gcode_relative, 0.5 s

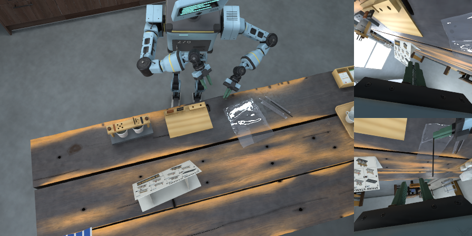R 470 97 1150, 53 45 -72, -65 76 -1, 32. L 429 242 917, 82 -47 -34, 40 88 -25, 5. Base. Camera 1390 -88 2741, -40 0 -92, -1 100 0

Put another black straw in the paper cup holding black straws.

T1 G91 G1 X-9.8 Y30.1 Z10.5 A0.4 B0.3 C4.1 S32.4
T2 G91 G1 X28.7 Y-53.3 Z25.7 A1.7 B-16.2 C-11.5 S0.0
